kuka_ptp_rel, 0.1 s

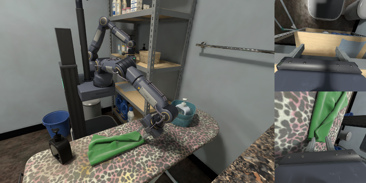R joints 89 60 22 41 -29 96 -97, 92 -680 702, -24 53 -81, -34 74 58, 34. L joints -44 37 -3 99 -16 58 51, 374 -48 892, 0 0 -100, 0 100 0, 110. Torso joints 429. Camera -237 -1126 1197, 50 77 -41, 85 -53 4

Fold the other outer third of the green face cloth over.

R: PTP_REL {A1 -0.11, A2 0.03, A3 -0.01, A4 -0.28, A5 0.01, A6 0.23, A7 -0.03}
